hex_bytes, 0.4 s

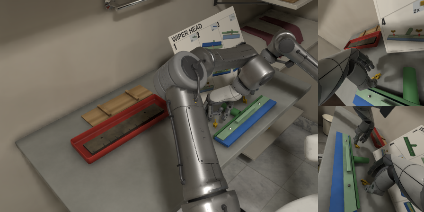R 334 703 950, 0 100 -1, -99 0 -11, 34, tips 14 26 134, 25 76 136, 7 76 135, -11 43 71. L 194 705 809, 0 100 0, 100 0 -9, 34, tips 14 -25 134, 25 -76 136, 7 -76 135, -11 -43 71. Base. Camera 752, -1 63 78, 100 2 0

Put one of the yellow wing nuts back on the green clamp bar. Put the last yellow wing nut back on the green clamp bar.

805805877800800800ABF8008008008008008008008008008008008008027FF857800800800AAD800800800800800800800800800800800800800800800
